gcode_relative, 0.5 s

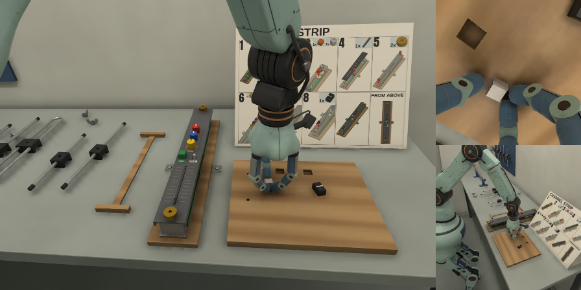R 421 -145 17, 0 0 -100, -90 -43 0, 19, tips 0 -34 147, 8 5 147, -8 5 146. Base. Camera -8 -226 404, 76 34 -56, 38 -92 -5

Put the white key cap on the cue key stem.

G91 G1 X-0.2 Y0.1 Z0.1 A0.0 B0.2 C-0.2 S8.8
M100 (thumb) 0.0 6.5 0.0
M100 (index) -5.2 -3.0 0.0
M100 (middle) 3.2 -1.9 0.3
